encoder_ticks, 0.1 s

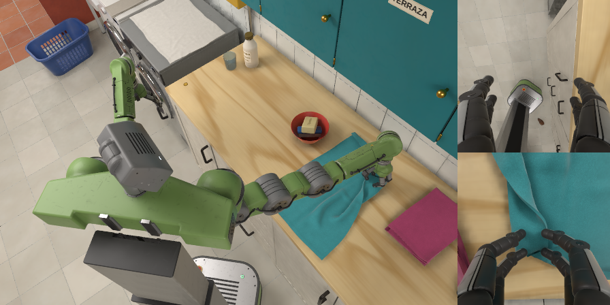R joints 54 64 -4 34 142 115 44, 450 -698 47, 0 1 -100, 71 70 0, 24, tips 19 -20 147, 18 20 146, -18 20 147, -18 -19 146. L joints 13 31 70 15 113 156 -133, 605 314 216, 0 0 -100, 60 -80 0, 126, tips 18 74 147, 18 -74 147, -18 -74 147, -18 74 147. Torso joints 740. Camera -333 -422 1395, 52 21 -83, 18 -97 -14
2659,2773,2004,2430,3664,3355,2543,24,19,-20,147,18,20,146,-18,20,147,-18,-19,146,2194,2399,2843,2220,3335,3824,538,126,18,74,147,18,-74,147,-18,-74,147,-18,74,147,740

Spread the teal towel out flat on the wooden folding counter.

2659,2794,1974,2398,3699,3290,2576,24,19,-20,147,18,20,146,-18,19,147,-18,-20,147,2194,2399,2843,2220,3335,3824,537,126,18,74,147,18,-74,147,-18,-74,147,-18,74,147,740
